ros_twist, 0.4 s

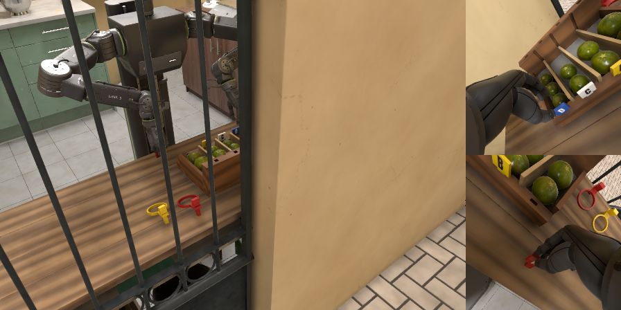R 410 -185 54, -41 0 -91, 91 0 -41, 1, tips 12 31 105, 21 44 106, 6 46 105, -8 34 49, -18 34 43. L 492 111 116, 2 0 -100, -100 0 -2, 26, tips 13 -20 105, 20 -58 106, 5 -59 106, -8 -34 55, -18 -33 50. Base. Camera 1518 -639 841, -67 47 -57, 59 80 -3

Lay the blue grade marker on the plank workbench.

right_twist: {linear: {x: 0.001, y: 0.000, z: -0.013}, angular: {x: 0.00, y: 0.00, z: 0.00}}
right_gripper: {position: 0.000}
right_thumb: {thumb_x: 0.000, thumb_y: 0.000, thumb_z: 0.000}
right_index: {index_x: -0.003, index_y: -0.002, index_z: -0.002}
right_middle: {middle_x: 0.000, middle_y: 0.000, middle_z: 0.000}
right_ring: {ring_x: 0.000, ring_y: 0.002, ring_z: -0.002}
right_little: {little_x: 0.000, little_y: 0.000, little_z: 0.000}
left_twist: {linear: {x: 0.000, y: -0.001, z: -0.012}, angular: {x: 0.00, y: 0.00, z: 0.00}}
left_gripper: {position: 0.026}
left_thumb: {thumb_x: 0.000, thumb_y: 0.000, thumb_z: 0.000}
left_index: {index_x: 0.000, index_y: 0.000, index_z: 0.000}
left_middle: {middle_x: 0.000, middle_y: 0.000, middle_z: 0.000}
left_ring: {ring_x: 0.000, ring_y: 0.000, ring_z: 0.000}
left_little: {little_x: 0.000, little_y: 0.000, little_z: 0.000}
cmd_vel: {linear: {x: 0.000, y: 0.000}, angular: {z: 0.000}}
